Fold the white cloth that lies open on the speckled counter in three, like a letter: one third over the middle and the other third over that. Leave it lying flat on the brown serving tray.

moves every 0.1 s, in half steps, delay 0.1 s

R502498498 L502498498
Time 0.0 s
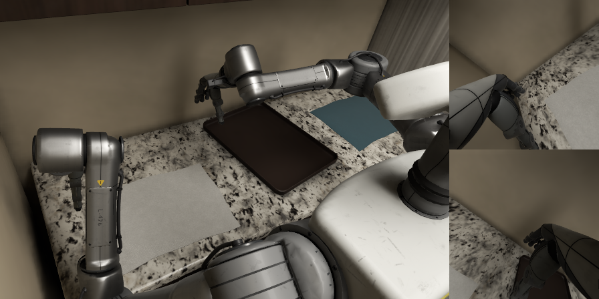C540 R508648465501600500449500586104t509490633i525612635m507613635r489613631e610603459 L433655387500600500552500415104t509510633i525388635m506387635r489387631e467675320

Ri499500500m500498500
Ri497500500m499479498r500489501
Ri494500500m498453484r499455493
Ri493500499m500443458r499437468
Rm501460455r500449443
Rm502484469r500478451
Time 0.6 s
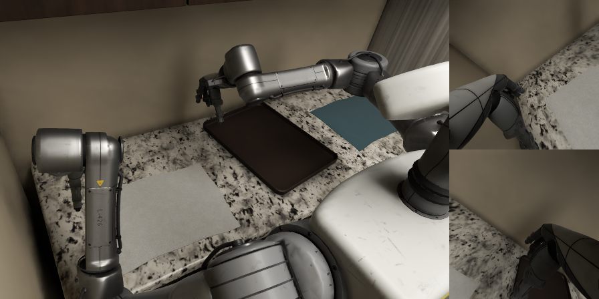C540 R508648465501600500449500586077t509490633i518612634m505555605r488554610e609603459 L433655386500600500552500415104t509510633i525388635m507387635r489387631e467675320

Rr501496478
Rm500499493r501500493
Rm500500495r501500497
hold
R504500498500498500500t500502501i499498501
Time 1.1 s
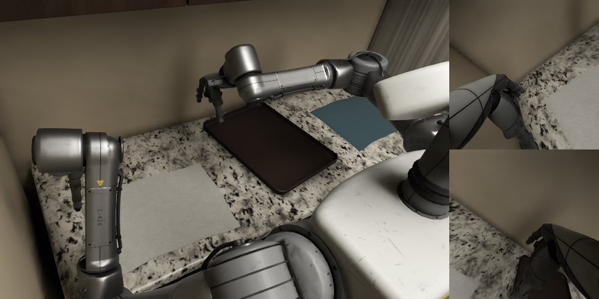C540 R508648465501600500449500586074t509490633i517612634m507547581r489543572e609603459 L433655386500600500552500415104t509510633i525388635m506387635r489387631e467675320

R505506488500490500500t500501501i500499501
R505512476502480500500t500503501i500497501
R506518466502472500500
R506524460502466500500t500499500
R505526458500462500500t501502500i500500499
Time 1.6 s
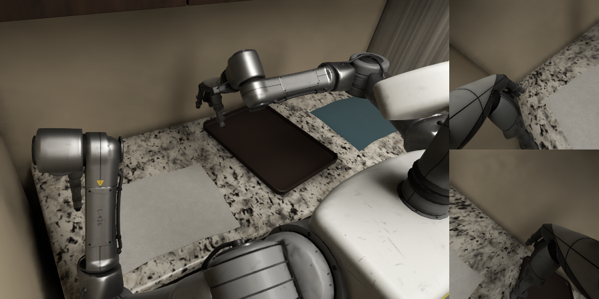C540 R509650460501600501438500579068t509493634i516607636m507547581r489543571e612604459 L433655387500600500552500415104t509510633i525388635m507387635r489387631e467675320

R505526458500462500500t500505501i500497501m500500499r500500499
R505526458502464500500t500501500i500504499r500500499
R505526458502464500500t500502500i499502499r500500501
R507528457500462500500t501502499i500501499r500500501e520508501
R507528457500462502500i500497500
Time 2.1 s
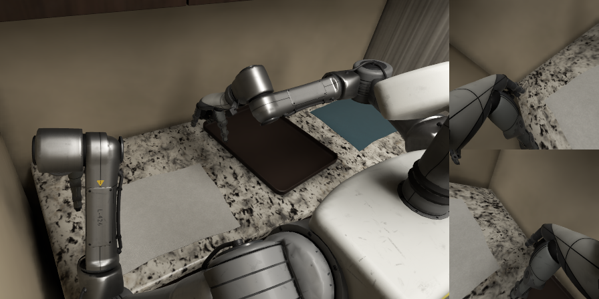C540 R509658449501600504414499551064t510496634i516606636m507547580r489543571e618609459 L433655387500600500552500415104t509510633i525388635m506387635r489387631e467675320

R506526460500462502500t500503500i500497500
R504526460500462500500t500504501r500500499
R504526460502464500500t500514501i500488501m500500498r500500497
R505526458502464502500t500501500i500500499m500500501r500500499
R505526458500462502500t499502500i500498500m500500501
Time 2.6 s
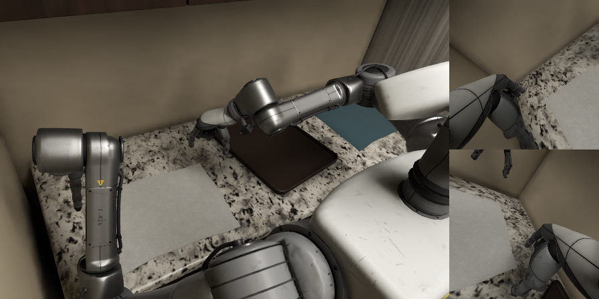C540 R510666438499600506402498519049t511506635i516596637m507547579r489543570e620612459 L433655387500600500552500415104t509510633i525388635m507387635r489387631e467675320

R507526457500462500500t499494499i500505499r500500502
R507526457500464500500
R505526458500464502500
R504528460500462502500i500501500
R504526460500462502500
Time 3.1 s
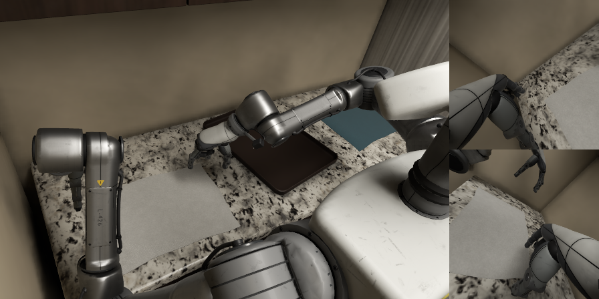C540 R511672429497600506401497488057t510501634i516601635m507547580r489543572e620613459 L433655387500600500552500415104t509510633i525388635m506387635r489387631e467675320

R503524458500462502500e480484501
R504524460500464502500
R506522464502468500500
R506518472500474500500
R505508484500486500500
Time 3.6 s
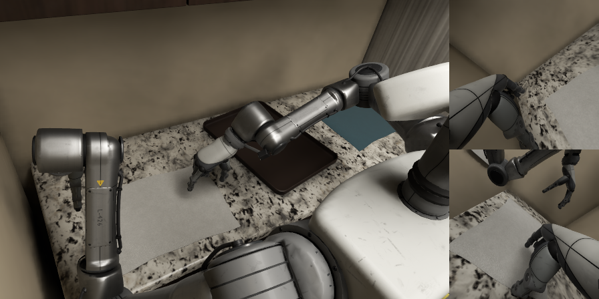C540 R511680418493600506411497454058t510501634i516602636m507547580r489543572e615610459 L433655387500600500552500415104t509510633i525388635m506387635r489387631e467675320

R502502494
hold
hold
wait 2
R504498498
R506496496
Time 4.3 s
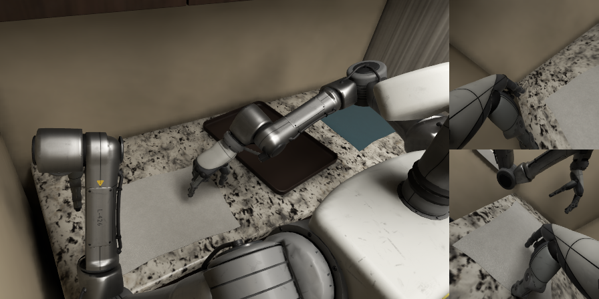C540 R511681417493600505413497451058t510501634i516602636m507547580r489543572e615610459 L433655387500600500552500415104t509510633i525388635m507387635r489387631e467675320

hold
hold
hold
R502514500
R502528502
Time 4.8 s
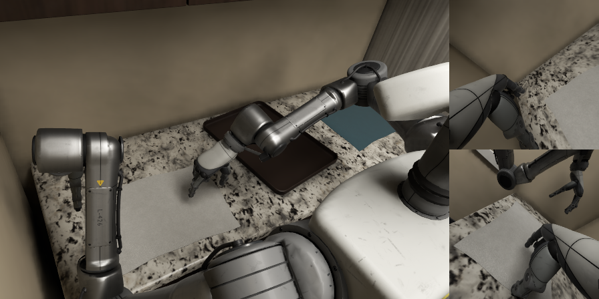C540 R511681416493600505413497451058t510501634i516602636m507547580r489543572e615610459 L433655387500600500552500415104t509510633i525388635m506387635r489387631e467675320

R502532502
R502524500
R504514498
R504508498t500502500i500499500
hold
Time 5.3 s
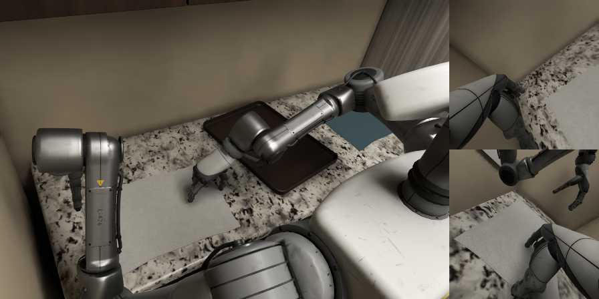C540 R511687417493600506413497451058t510500634i516601636m507547580r489543572e615614458 L433655386500600500552500415104t509510633i525388635m507387635r489387631e467675320

R502506498t500509501i500493501m500500498r500500498
R500506498t501516501i501485501m500500496r500500497
R498506498500500500500t501518501i501486501r500500497
R498506496500500498500t501524499i501483499m500500497r500500497
R498506496500500498500t501524498i501484498m500500497r500500497
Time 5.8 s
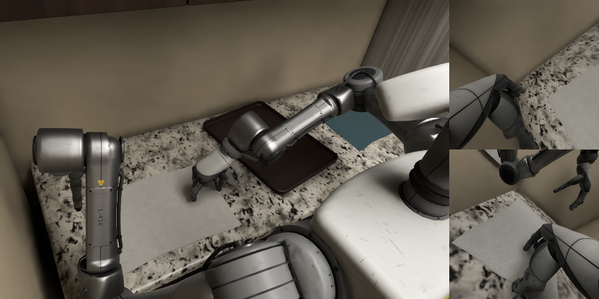C540 R511687417494600507413498451044t512508634i517589637m507547576r489543568e613614458 L433655386500600500552500415104t509510633i525388635m506387635r489387631e467675320

R500506496500500498500t501523497i501481497m500500497r500500497
R500506498502500496500t500514497i501484497m500500497
R500504500t499502499i501493498m500500501r500501500
R500504500504500496500t498493501i500503500r500500504
R500504498t497487503i499510502m500501505r500500506
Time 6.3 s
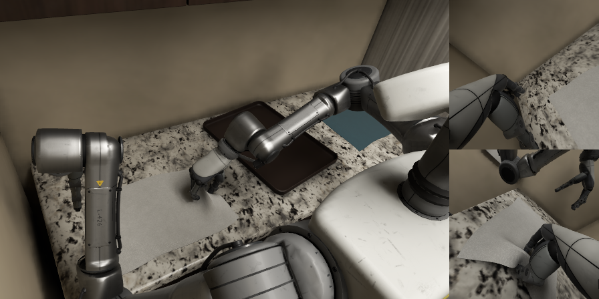C540 R509687416497600508413501450014t515530632i517573633m507547574r489544567e610613458 L433655386500600500552500415104t509510633i525388635m507387635r489387631e467675320

R498504498t499494502i499505502m500500506
R496504496500500500500t500502500i499502501m500500504r500500502
R494506496t501511498i500496500m500500499r500500498
R494506496t502518496i501490498m500500496r500500497
R494506496t502522495i502485497r500500497
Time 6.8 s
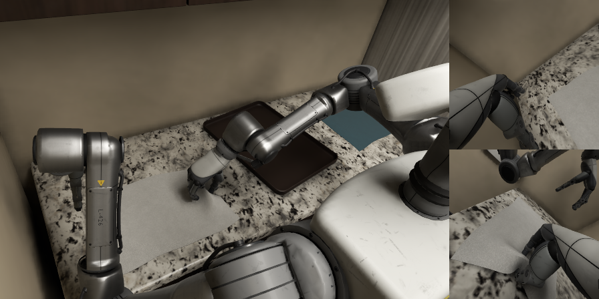C540 R508687415497600508413501450014t515528633i517570633m507547578r489544570e609613458 L433655387500600500552500415104t509510633i525388635m507387635r489387631e467675320

R496504496500502498500t501516496i502487496m500500497r500500497 L502498500
R498504496t500510498i501489497m500500497r500500497
R498502496502500498500t500508498i501492498m500500497r500500497
R498502496t500509498i501492498m500500497r500501497
R498502496t500510497i501491497m500500497r500501497 L502498498
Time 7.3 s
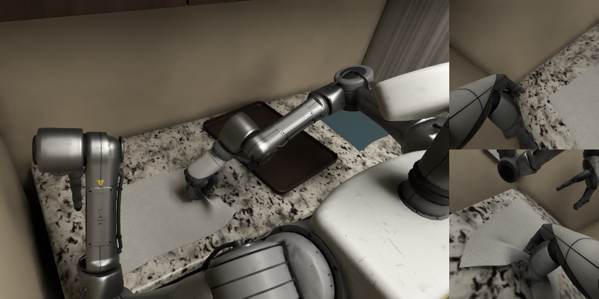C540 R506687414498600508413503451000t517542631i519559632m507547572r489544564e606613457 L433655387500600500552500415104t509510633i525388635m507387635r489387631e467675320

Rt500511497i501491497m500500497r500501497
Rt500511496m500501497
Rt500512496i501490496r500501498
R502490498t500512496i501489496
R502466498t501513496r500502499
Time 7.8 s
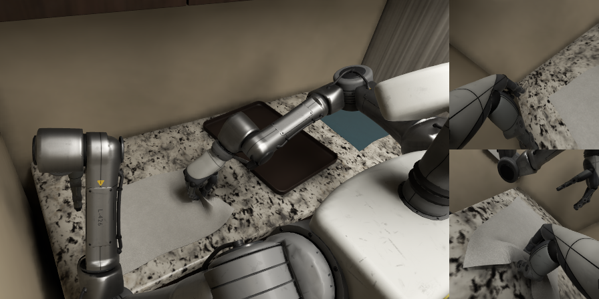C540 R506687414499600508413503451000t517542631i518559632m507548568r489545561e606613457 L433655387500600500552500415104t509510633i525388635m507387635r489387631e467675320

R502458498t500513496i502488496
R502474498t500514495i502487495
R504492498t501514495
Rt501515495i503486495
Rt501515495
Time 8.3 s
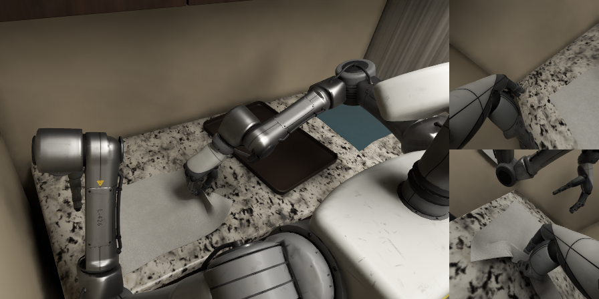C540 R506681414499600508413503451000t517543632i518560633m507548568r489547560e606609458 L433655386500600500552500415104t509510633i525388635m506387635r489387631e467675320

Rt501515494i502485494
R502498498t501515494i502484494
Rt501516494
Rt501516494
Rt501516494i501484493
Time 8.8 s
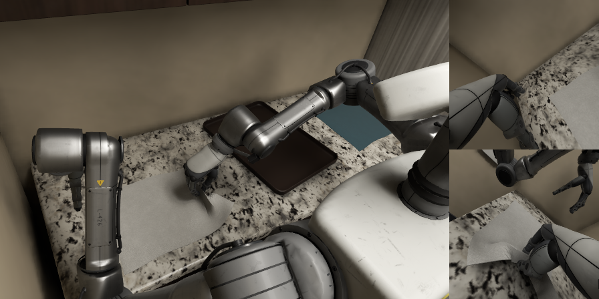C540 R506681414499600508413503451000t517543633i520560634m507548568r489547560e606609458 L433655387500600500552500415104t509510633i525388635m506387635r489387631e467675320

Rt501517494i501483493
Rt502517493
Rt501517493
Rt502517493
Rt502517493
Rt502517493
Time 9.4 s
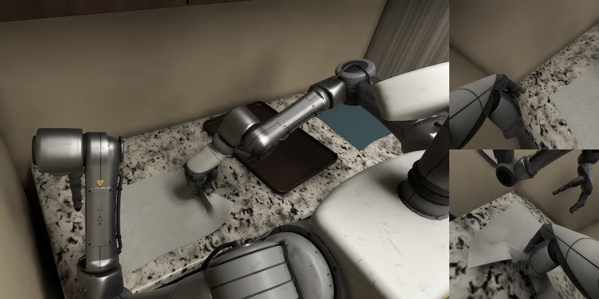C540 R506681414499600508413503451000t517543633i518559634m507548568r489547560e606609458 L433655387500600500552500415104t509510633i525388635m506387635r489387631e467675320

Rt502518493i503483493
Rt502518493
Rt501518493
Rt502517493
Rt502517493
R506484504500500502500t502517493
R511452511498498508500t502517493
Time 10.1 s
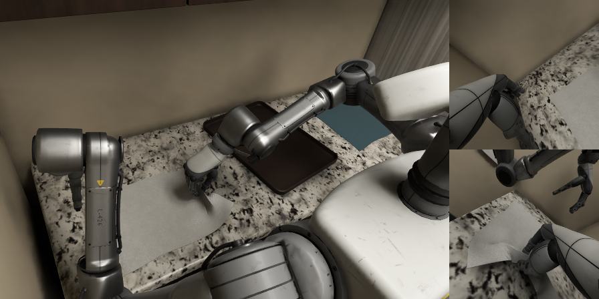C540 R506681414499600508413503451000t517543633i519560634m507548568r489547560e606609458 L433655387500600500552500415104t509510633i525388635m507387635r489387631e467675320

R522426531498494508500t502517493
R537422554498488504500t502517493
R549434575500484502500t502517493
R557456587500484500500t502517493
R561476583500486498500t502517493e560460500
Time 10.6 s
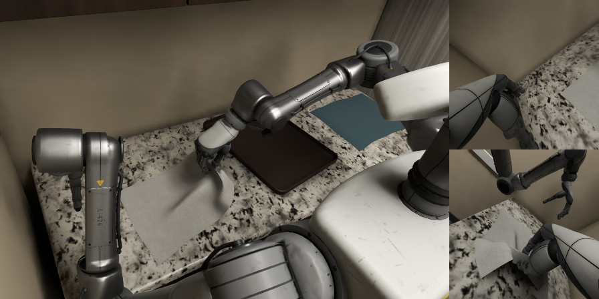C540 R514665427493599508418499443000t517543633i519560635m507548568r489547560e621591460 L433655386500600500552500415104t509510633i525388635m506387635r489387631e467675320

R560488567498488498500t502517493e554480499
R555498547500492498500t502517493
R544502529500496498500t502517493
R529500518t502517493
Rt502517493
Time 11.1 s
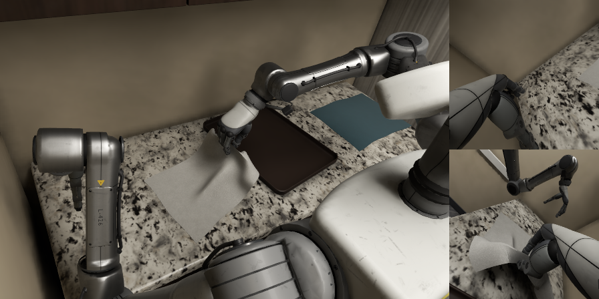C540 R526663440492599507422498437000t517543633i519560635m507548568r489547560e631588459 L433655387500600500552500415104t509510633i525388635m507387635r489387631e467675320

R504500500t502517493
Rt502517493
Rt502517493
Rt502517493
Rt502517493
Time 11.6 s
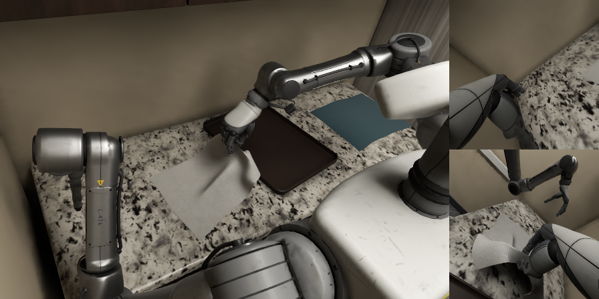C540 R528663442493600507422499437000t517543633i519560635m507548568r489547560e633589459 L433655387500600500552500415104t509510633i525388635m507387635r489387631e467675320

Rt502517493
Rt502517493
Rt502517493
Rt502517493
Rt502517493
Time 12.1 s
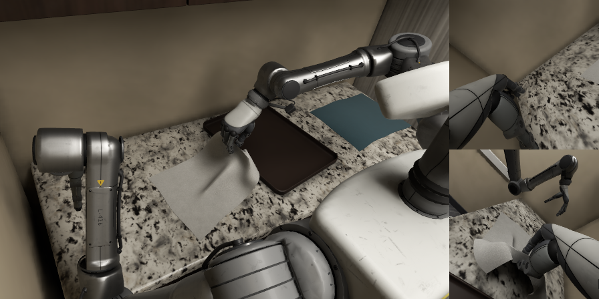C540 R528663442493600507422499437000t517543633i519560635m507548568r489547560e633589459 L433655387500600500552500415104t509510633i525388635m507387635r489387631e467675320

Rt502517493
Rt502517493
Rt502517493
Rt502517493
Rt502517493
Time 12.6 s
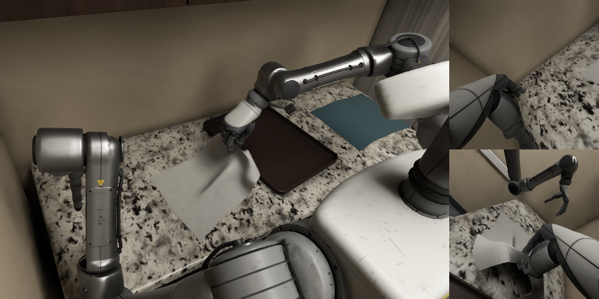C540 R528663442493600507422499437000t517543633i519560635m507548568r489547560e633589459 L433655387500600500552500415104t509510633i525388635m507387635r489387631e467675320

Rt502517493
Rt502517493
Rt502517493
Rt502517493
Rt502517493
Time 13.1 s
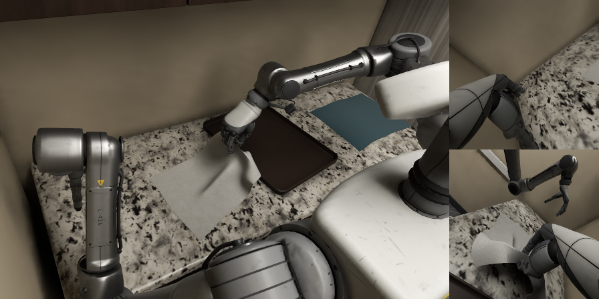C540 R528663442493600507422499437000t517543633i519560635m507548568r489547560e633589459 L433655387500600500552500415104t509510633i525388635m507387635r489387631e467675320

Rt502517493
Rt502517493
Rt502517493
Rt502517493
Rt502517493
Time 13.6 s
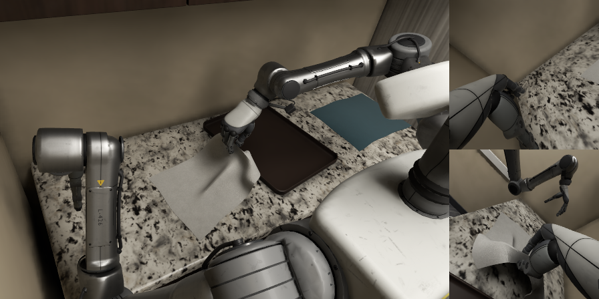C540 R528663442493600507422499437000t517543633i519560635m507548568r489547560e633589459 L433655387500600500552500415104t509510633i525388635m507387635r489387631e467675320

Rt502517493
Rt502517493
Rt502517493
Rt502517493
Rt502517493
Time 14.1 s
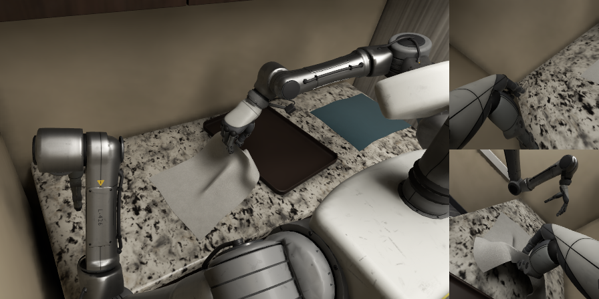C540 R528663442493600507422499437000t517543633i519560635m507548568r489547560e633589459 L433655387500600500552500415104t509510633i525388635m507387635r489387631e467675320

Rt502517493
Rt502517493
Rt502517493
Rt502517493
R504496500t502517493
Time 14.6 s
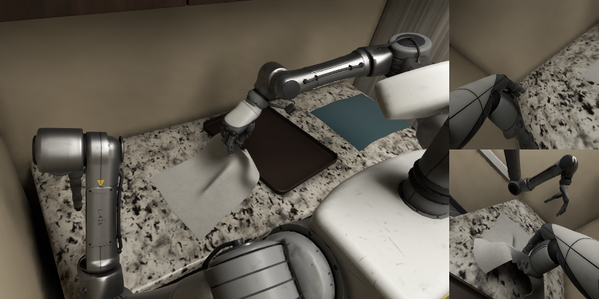C540 R528663442493600507422499437000t517543633i519560635m507548568r489547560e633589459 L433655387500600500552500415104t509510633i525388635m506387635r489387631e467675320

R523484515t502517493
R544472533t502517493
R565476548t502517493
R573490554t502517493e559496488
R563508548t502517493e547500489
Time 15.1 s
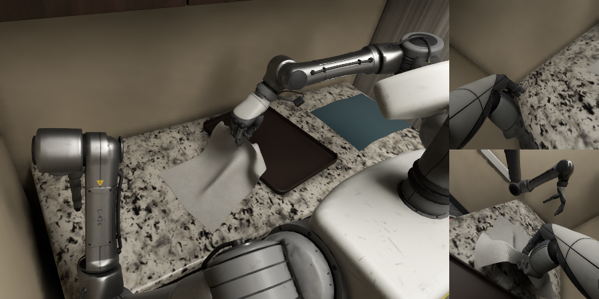C540 R535660448493600507422499437000t517543633i519560635m507548568r489547560e641587458 L433655387500600500552500415104t509510633i525388635m506387635r489387631e467675320

R544522537t502517493
R523540519t502517493
R504550506t502517493
R496546496t502517493
R495534490t502517493
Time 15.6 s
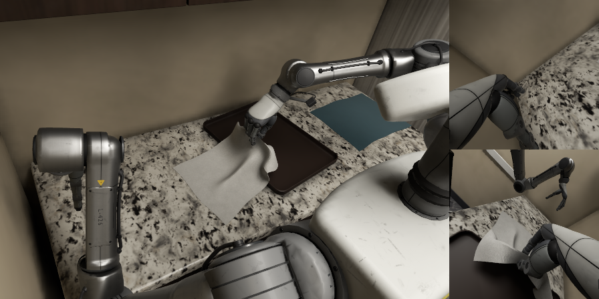C540 R545667456493600506422499437000t517543633i519560635m507548568r489547560e648591457 L433655387500600500552500415104t509510633i525388635m506387635r489387631e466676321

R495524490t502517493
R495522490t502517493
R500514496t501513495i501487495m500500502r500499502
R506506502t500503499i500496499m500499507r500497507
R510500505t498492501i498506501r500498507
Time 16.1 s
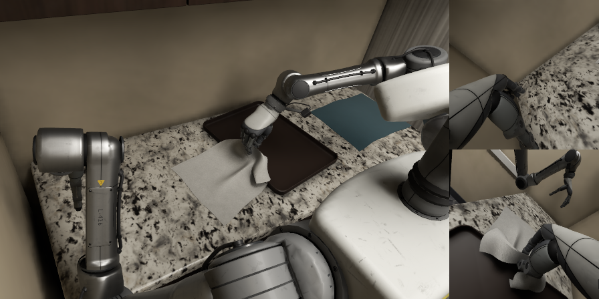C540 R544674455493600506422499437000t517543633i519560635m507548568r489547561e646595457 L433655387500600500552500415104t509510633i525388635m506387635r489387631e467676321

R510500505t499494501i498504501m500499509r500499506
R510500505t499491501i498508501r500499505
R510500505t499497500i499502500
R510498505t499496500i499504500
R512498505t500499500i500501500m500500501
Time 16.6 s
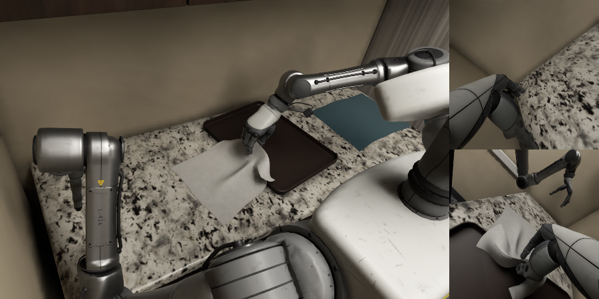C540 R546675457493600507422499437006t516535634i517566636m507547579r489544571e648595457 L433655387500600500552500415104t509510633i525388635m507387635r489387631e466676321

R512500505t499496500i499504500e500494500
R510496505t499494500i500507500e500494500
R496468494t499491500i500510500
R481442479t500499500i500501500
R453450459t500499500i500501500
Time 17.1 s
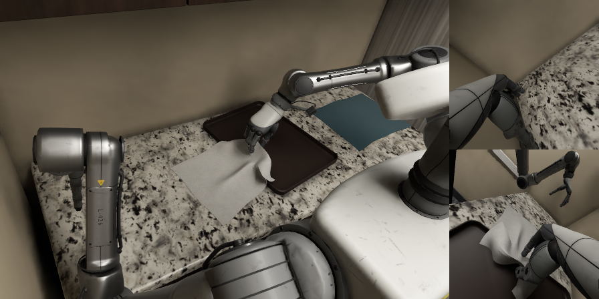C540 R547671457493600507422499437018t515527634i517575635m507547581r489543571e649591457 L433655387500600500552500415104t509510633i525388635m507387635r489387631e467675320

R432480442t500499500i500501500e439494514
R422498433t499495500i500506500e429496514
R424500432t500499500i500501500
R426502432t500497500i500503500
R430502436t499495500i499505500
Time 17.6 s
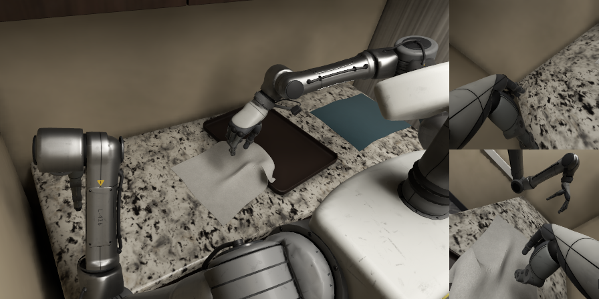C540 R531667444494600507422499437021t514525634i517577636m507547580r489543571e636590459 L433655387500600500552500415104t509510633i525388635m507387635r489387631e467675320

R455500457t499491500i500509500
R485498481i500507500
hold
hold
Rt500499500
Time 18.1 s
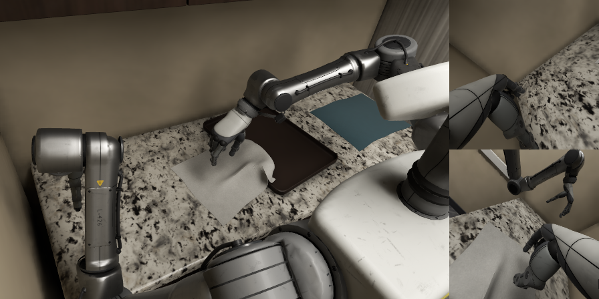C540 R521667435494600507422499437034t513516634i516586636m507547580r489543571e626591460 L433655386500600500552500415104t509510633i525388635m506387635r489387631e467675320

hold
R496510492
R483534477498500498500e464518500
R474556465496500496500 Le500498502
R468562464496500494500
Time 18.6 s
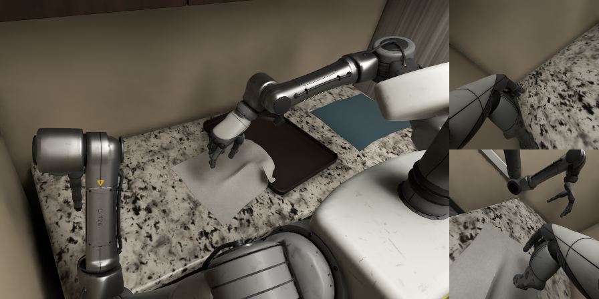C540 R519672432494600505423499437035t513515634i516586636m507547580r489543571e620594460 L433655387500600500552500415104t509510633i525388635m507387635r489387631e466676321

R474556471496500496500
R487548485
R496538494
R498536496
R496530494
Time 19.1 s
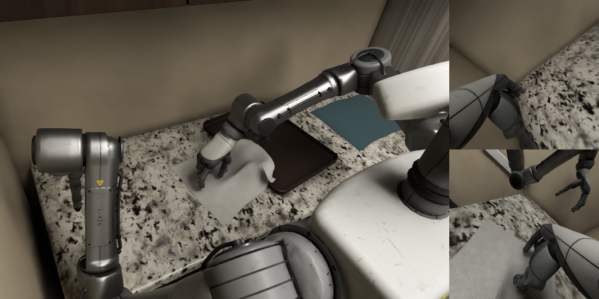C540 R514686428497600503422499437035t513515634i516586636m507547580r489543571e613603459 L433655387500600500552500415104t509510633i525388635m507387635r489387631e467675320

R492516492
R483516487
R473516478t501504500
R466516470t501506500i499505500
R464516462t501508500i499507500
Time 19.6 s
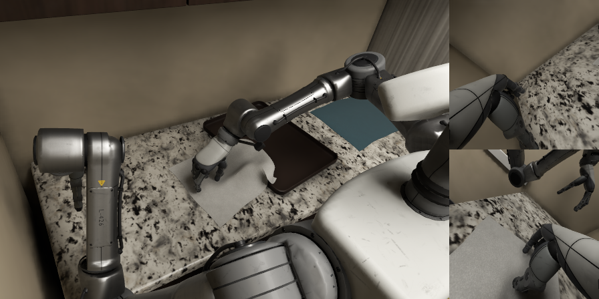C540 R509687425497600504422500437037t512510634i517581635m507547580r489543571e607605458 L433655387500600500552500415104t509510633i525388635m507387635r489387631e467675320

R464516462t501509500i499508501
R464518462t500504500i500503501
R464518464t501506500i501496500m500500499
R464518464t500510500i501492500m500500497r500500497
R466518468t501512500i501495500m500500496e461516486
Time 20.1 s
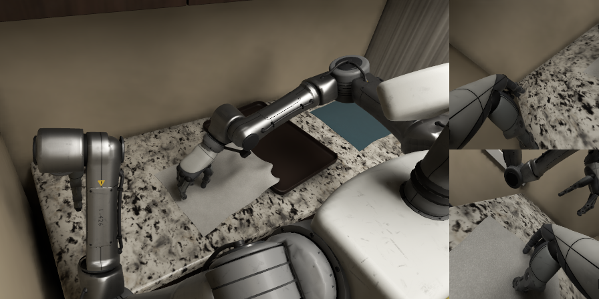C540 R499687416497600504422500437037t512509634i517577634m507547580r489543571e596607455 L433655386500600500552500415104t509510633i525388635m507387635r489387631e467675320

R472516474t501511500i500500501m500500496r500500497
R483516483t501510500i500504501m500500497r500500497
R495516490t501508500i499506501m500500497r500500497
Rm500501498r500501498
Rm500501500r500501500
